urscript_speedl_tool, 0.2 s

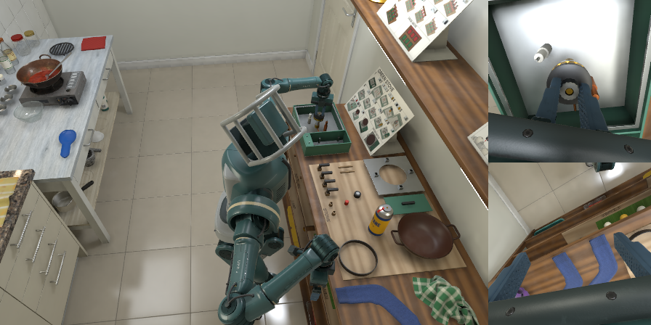R 210 1093 459, 0 100 0, 16 0 99, 110. L 396 1274 1474, 0 100 0, 97 0 -24, 24. Base. Camera 1390, -1 75 66, 100 1 0

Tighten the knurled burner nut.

speedl(in_tool([0.000, 0.000, 0.000, 0.00, 0.00, 0.00]), a=5) # right
rq_move(0) # right
speedl(in_tool([0.000, 0.001, -0.005, 0.00, 0.00, 2.05]), a=5) # left
rq_move(255) # left
set_base([0.000, 0.000, 0.00])
